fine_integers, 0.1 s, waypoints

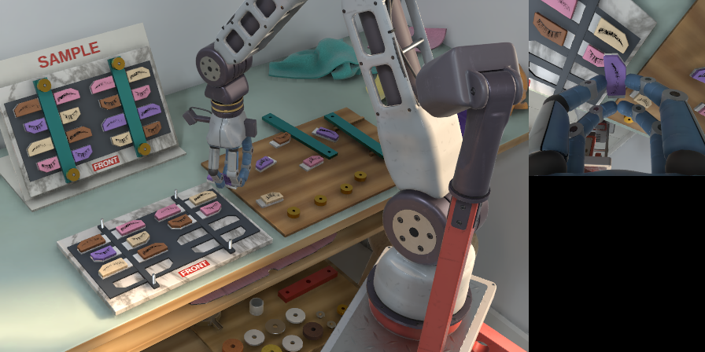R 708 -109 87, -9 -2 -100, 14 -99 0, 20, tips 18 -18 147, 18 17 147, -18 7 143, -18 -7 143. Base. Camera 94 1056 1051, 34 -73 -59, -89 -46 5
70840,-10873,8732,31186,2262,-1418,1951,1809,-1849,14652,1842,1702,14663,-1842,747,14303,-1842,-710,14315,0,0,0

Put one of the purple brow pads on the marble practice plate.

71391,-6113,8176,29849,8912,-1236,533,1809,-1111,14434,1842,685,14349,-1842,770,14282,-1842,-734,14293,-28,-21,2
